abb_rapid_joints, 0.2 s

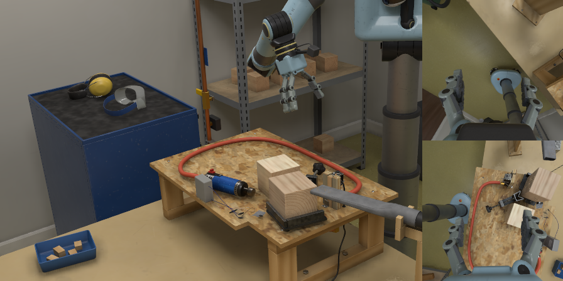R joints 10 35 123 58 -105 152, 409 -276 229, 22 34 -91, 83 -55 -1, 104. L joints 48 0 54 0 -102 0, 614 241 146, 0 0 -100, 0 -100 0, 104. Torso joints 680. Camera 1977 -126 808, -89 -24 -39, -23 97 -8
T_ROB_R: MoveAbsJ [10.3,34.9,122.6,58.0,-105.3,152.1], vmax, fine, tool0;
T_ROB_R: g_MoveTo 104.0;
T_ROB_L: MoveAbsJ [48.5,-0.1,53.8,-0.1,-102.2,0.0], vmax, fine, tool0;
T_ROB_L: g_MoveTo 104.0;
Set_torso [680.4];

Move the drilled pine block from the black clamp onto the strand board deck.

T_ROB_R: MoveAbsJ [16.3,24.9,112.2,44.8,-107.2,148.6], vmax, fine, tool0;
T_ROB_L: MoveAbsJ [48.6,0.0,53.6,-0.1,-102.1,0.0], vmax, fine, tool0;
